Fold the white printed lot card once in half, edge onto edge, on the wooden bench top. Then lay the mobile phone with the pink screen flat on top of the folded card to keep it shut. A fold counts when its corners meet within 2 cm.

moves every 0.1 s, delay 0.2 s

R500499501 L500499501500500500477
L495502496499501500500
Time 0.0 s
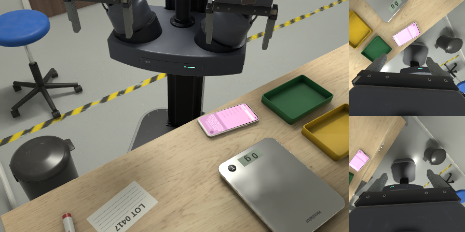C545 R458602415500600500402500518110e432536489 L532605410500600500402500518110e572536477

L488505487499503500500
L480508477498506501500
L474512469497508501500
L470515465497508501500
L469516464497508501500
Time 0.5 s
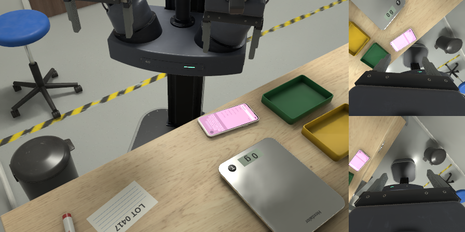C545 R458602415500600500402500519110e432536489 L524609400499600498404500526087e566537467

L469516464497509501500
L469516464497509501500
L469517464496509501500
L470518465496508502500
L470518466497508502500
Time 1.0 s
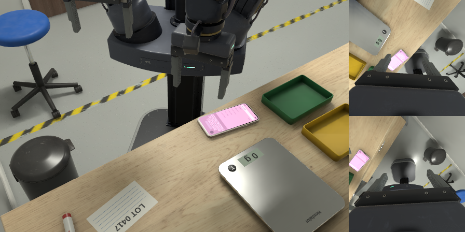C545 R458602415500600500402500519110e432536489 L507618380497600493409500542087e553545448

L470519465497509502500
L470521465497509502500
L472522466496508502500
L472524467496509502500
L473526469497509502500
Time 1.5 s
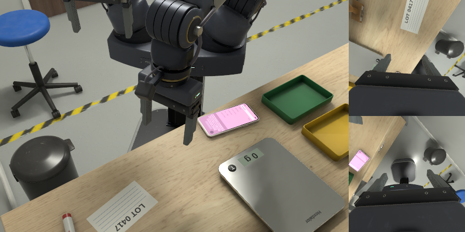C545 R458602415500600500402500519110e432536489 L491630361493599489417500556087e539559431

L474528471497508502500
L477529474497508502500
L483524480498507502500
L489520486498505501500
L494512492
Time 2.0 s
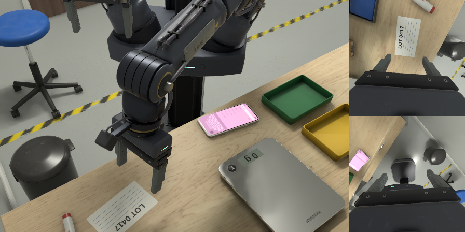C545 R458602415500600500402500519110e432536489 L478645346488598487426499568087e527580420

L497505497
L499501500
hold
hold
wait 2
L501499502
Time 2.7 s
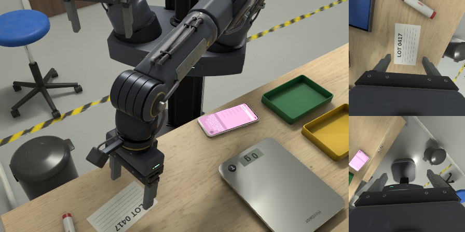C545 R458602415500600500402500519110e432536489 L477648343487598486428500569087e524585419

L502499503
hold
L501498501
hold
hold
L500505500499500501500
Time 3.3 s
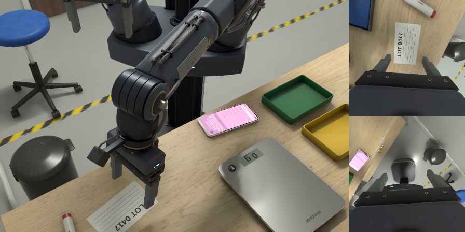C545 R458602415500600500402500519110e432536489 L477648344487598486427500569087e525584419

L499512497
L500516496499500501500
L500514498
L500511501
L500508502
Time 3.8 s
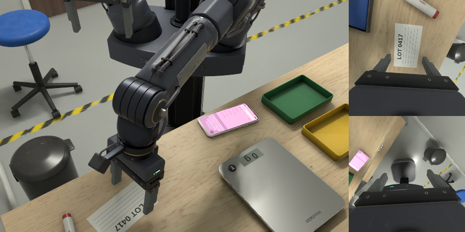C545 R458602415500600500402500519110e432536489 L477653342486598485428500569087e525587418

L501505501
L501502501
hold
hold
L501494501
L501487501
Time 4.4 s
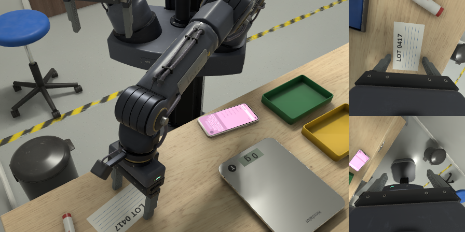C545 R458602415500600500402500519110e432536489 L476656342486598485428500569087e525587418

L501482502
L503484504
L504495506
L505504506
L503511505
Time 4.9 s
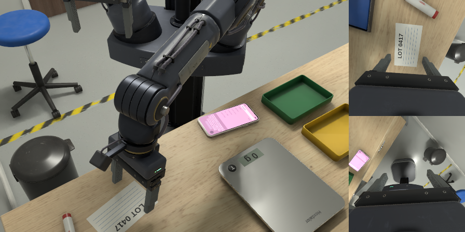C545 R458602415500600500402500519110e432536489 L477650343486598485428500569087e526583419

L502513502
L501512501
L501508501
L500504502
hold
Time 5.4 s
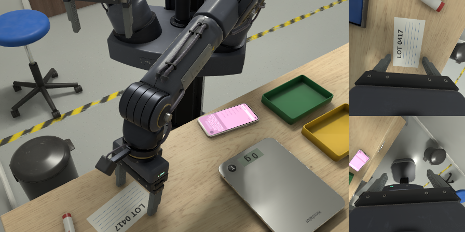C545 R458602415500600500402500519110e432536489 L478656344486598485428500569087e527583418

hold
L500494501
L500487501
L499482500
L498485499
L497494497
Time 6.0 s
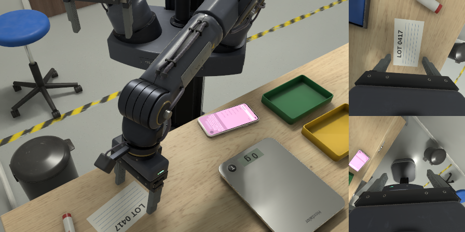C545 R458602415500600500402500519110e432536489 L478653344486598485428500569087e527583419

L496504497
L497511498
L499513500
L501512501
L501508501
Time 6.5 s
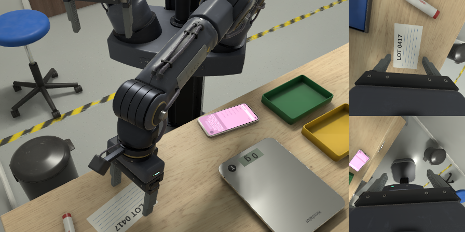C545 R458602415500600500402500519110e432536489 L476654342486598485428500569087e525587418

L501504501
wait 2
L501502501500500500460
L500502501500500500460
L500502501500500500460
hold
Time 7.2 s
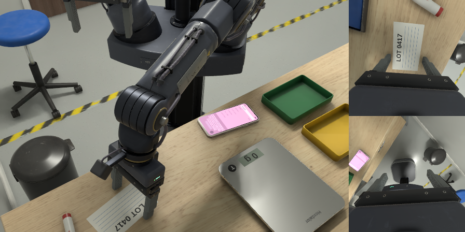C545 R458602415500600500402500519110e432536489 L476656342486598485428500569087e525587418

L501502501500500500460
L501502502500500500490
L499502502500500500490
L499502502500500500490
L499502502500500500490
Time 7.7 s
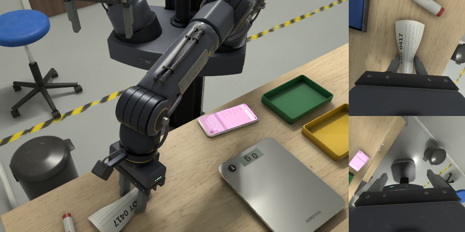C545 R458602415500600500402500519110e432536489 L477656342486598485428500569040e525587418

L497502504500500500490
L498502503500500500490
L501502501500500500490
L501502501500500500490
L499502503501500500490
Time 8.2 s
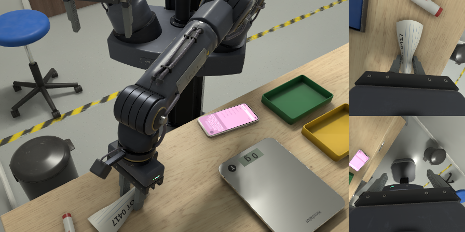C545 R458602416500600500402500519110e432536489 L476656342486598484427501569039e525587418

L500502501500500500490
L501502501500500500490
L501502501500500500490
L503502500500500500490
L503502500500500500490
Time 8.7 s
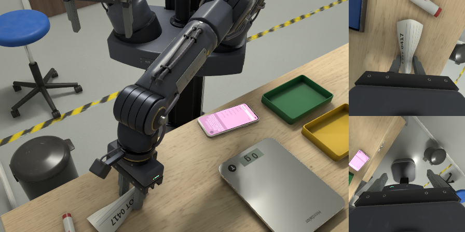C545 R458602415500600500402500519110e432536489 L476656343485598485427500569033e525587418

L501502501500500500490
L500502502500500500494
L502502500500500499490
L502502500500500500490
L502502500500500500490
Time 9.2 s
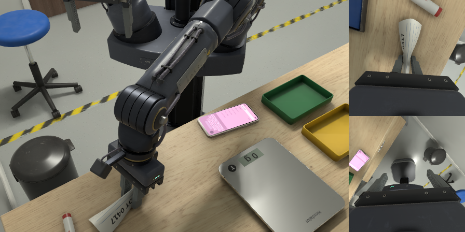C545 R458602415500600500402500519110e432536489 L476656342486598485427500569020e525587418

L501502501500500500495
hold
hold
hold
hold
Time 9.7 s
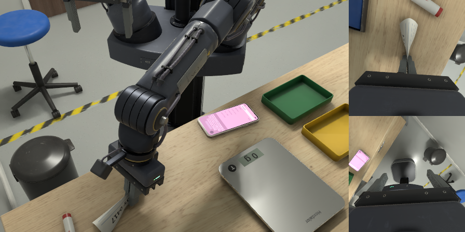C545 R458602415500600500402500519110e432536489 L476656342485598485427500569002e525587418

hold
L501502501500500499540
L501502501500500499540
L501502501500500500540
L501502501500500500540
L499502503501501500540
L497502504501501500535
hold
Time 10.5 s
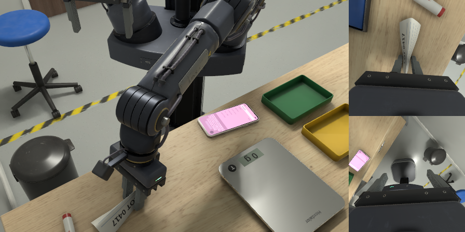C545 R458602415500600500402500518110e432536489 L477656341486598484427501569039e525587418

R500500501
hold
hold
L495500498498500502500
L488497491494500506500
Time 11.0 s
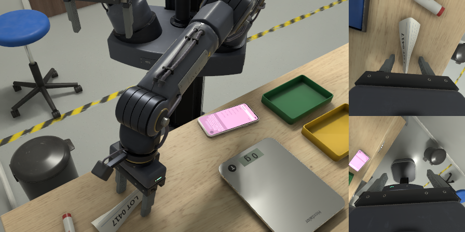C545 R458602415500600500402500519110e432536489 L477656342486598485428500569066e525588418

R500499501 L481496483491500509500
L477496477489500510500
L479497477489500510500
L482498482490500510500
L489499489493499507500
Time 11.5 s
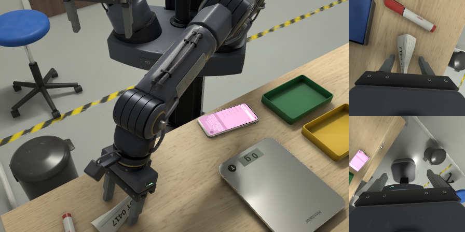C545 R458602415500600500402500519110e432536489 L468655334474593473428500569066e524591417

L496499496496500503500
hold
L501498501500500501500
hold
hold
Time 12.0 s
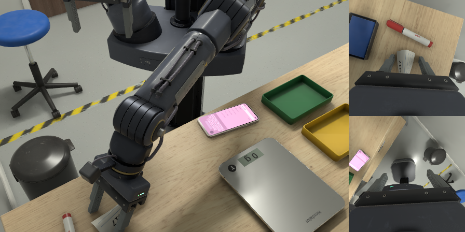C545 R458602415500600500402500519110e432536489 L464655329467587465428500569066e524591416

L500499501500500500460
L500499501500500500460
L500500502500500500460
L501499502500500500460
L501499501499500500460
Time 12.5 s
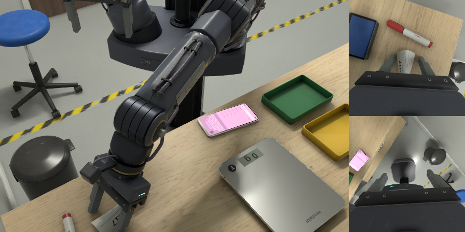C545 R458602415500600500402500519110e432536489 L464655329466588465428500569055e524592416

L501499501499500500490
L501499501500500500490
L501499501500500500490
L500500502500500500495
hold
